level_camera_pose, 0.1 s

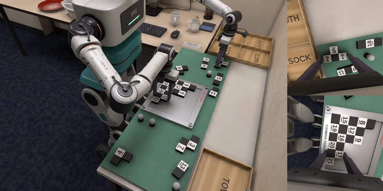R 87 743 717, 0 100 0, 89 0 -46, 67. L 457 742 1016, 0 100 0, -51 0 -86, 112. Base. Camera 788, 0 72 69, 100 1 0
R522686429500600500589500454067 L614685504500600500449500414112 B500500500

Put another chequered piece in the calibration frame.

R522686430500600500589500454061
